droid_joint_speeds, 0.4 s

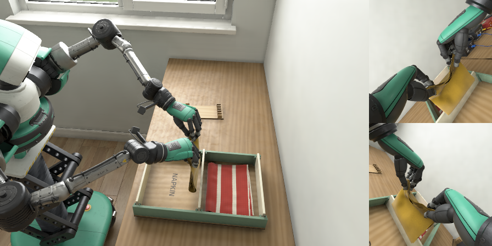R joints 102 46 -88 88 75 -32 19, 687 -104 223, 36 23 -90, 76 48 43, 0, tips 17 39 126, 21 54 127, 3 52 127, -13 47 122, -28 49 109. L joints 128 25 -125 88 54 -25 74, 685 4 221, 39 -19 -90, -82 38 -43, 0, tips 16 -39 126, 21 -53 126, 7 -53 126, -13 -48 122, -28 -49 109. Torso joints 209. Base. Camera 748 -782 975, -9 75 -66, 99 12 0

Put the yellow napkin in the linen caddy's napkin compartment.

[-0.13, -0.03, -0.03, -0.05, -0.11, 0.13, 0.02, 1.00, 0.000, 0.000, 0.000, 0.000, 0.000, 0.000, 0.000, 0.000, 0.000, 0.000, 0.000, 0.000, 0.000, 0.000, 0.000, -0.19, -0.02, 0.02, -0.07, -0.28, 0.02, 0.17, 1.00, 0.000, 0.000, 0.000, 0.000, 0.000, 0.000, 0.000, 0.000, 0.000, 0.000, 0.000, 0.000, 0.000, 0.000, 0.000, 0.000, 0.000, 0.000, 0.000]
